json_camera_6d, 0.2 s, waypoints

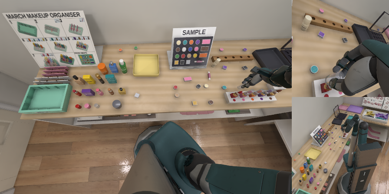R 496 -63 513, -6 41 91, 67 -66 34, 13, tips 16 34 124, 22 61 125, 4 62 125. Base. Head 52 69. Camera 606, 0 -36 -93
{"arm": {"position": [0.496, -0.063, 0.513], "rotation": [-0.743, -0.627, 0.234, 0.666, -0.663, 0.342], "gripper": 0.013, "thumb": [0.016, 0.034, 0.124], "index": [0.022, 0.061, 0.125], "middle": [0.004, 0.062, 0.125]}, "base": [0.000, 0.000, 0.000], "head": [0.900, 1.200]}

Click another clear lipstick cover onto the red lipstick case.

{"arm": {"position": [0.531, -0.050, 0.522], "rotation": [-0.704, -0.665, 0.250, 0.708, -0.627, 0.325], "gripper": 0.001, "thumb": [0.018, 0.054, 0.116], "index": [0.021, 0.047, 0.120], "middle": [0.005, 0.054, 0.121]}, "base": [0.000, 0.000, 0.000], "head": [0.900, 1.200]}
